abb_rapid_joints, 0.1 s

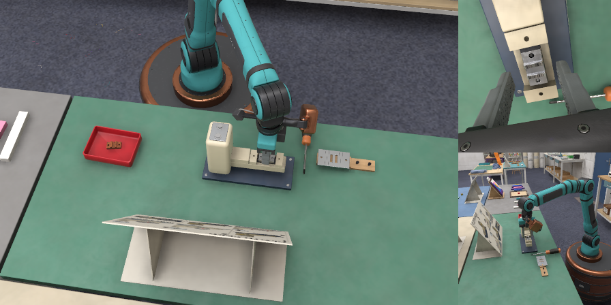R joints -26 14 83 0 83 -63, 724 324 101, 0 0 -100, -100 2 0, 47. Camera 1518 351 1295, -54 -9 -83, -14 99 -2
MoveAbsJ [-26.1,13.6,83.0,-0.2,83.1,-62.9], vmax, fine, tool0;
g_MoveTo 46.6;

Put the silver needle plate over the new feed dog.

MoveAbsJ [-27.7,14.3,82.1,-0.3,83.5,-61.3], vmax, fine, tool0;
g_MoveTo 59.6;
